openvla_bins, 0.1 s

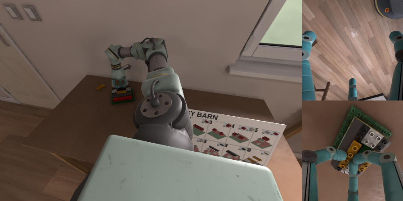R -207 -97 851, -1 68 74, 23 72 -66, 10, tips 0 -21 133, 7 5 133, -7 5 133. L -156 705 -220, 0 68 73, 21 -72 66, 142, tips 0 82 147, 71 -41 147, -71 -41 147. Base. Head -78 47. Camera 1402, 0 -68 -73

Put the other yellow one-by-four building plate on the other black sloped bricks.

127 129 128 135 126 130 0 128 128 128 128 128 128 128 128 128 128 128 128 128 128 128 255 128 128 128 128 128 128 128 128 128 128 128 128 128 128
